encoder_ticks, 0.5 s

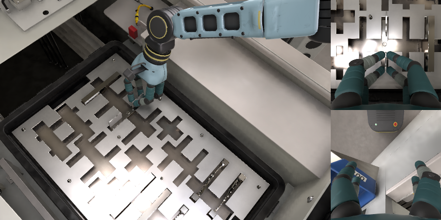R joints 111 19 -82 106 113 -98 0, 348 2 222, 0 0 -100, 0 100 0, 112, tips 19 -66 131, 19 66 131, -19 66 131, -19 -66 131. L joints -35 132 16 106 -91 54 -1, 519 402 82, 30 30 -90, 71 -71 0, 0, tips 19 8 130, 19 -9 130, -19 -8 130, -19 8 130. Torso joints 613. Camera 487 736 713, -5 -43 -90, -100 2 4
3306,2261,1118,3251,3333,928,2049,112,19,-66,131,19,66,131,-19,66,131,-19,-66,131,1649,3548,2234,3257,1015,2666,2035,0,19,8,130,19,-9,130,-19,-8,130,-19,8,130,613

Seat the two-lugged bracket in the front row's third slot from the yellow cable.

3306,2260,1118,3250,3333,927,2049,112,19,-66,131,19,66,131,-19,66,131,-19,-66,131,1647,3549,2234,3256,1015,2665,2034,16,19,16,130,19,-15,130,-19,-20,131,-19,20,131,613
